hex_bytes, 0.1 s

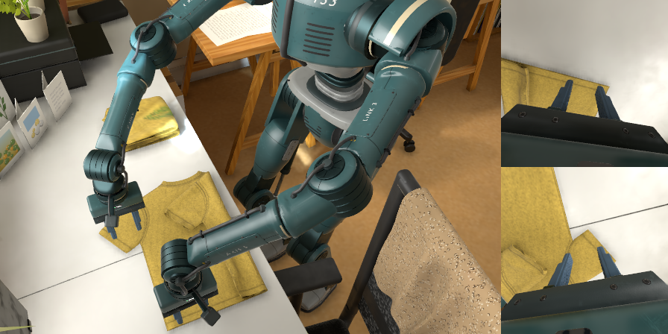R -284 886 586, 3 100 -6, -91 0 -42, 47. L -113 888 385, 1 100 1, -90 1 -44, 43. Base. Camera 931, 1 75 66, 100 -1 0

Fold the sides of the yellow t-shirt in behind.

7E582B82080781E81AA007EB84681980480081BA4F800800800
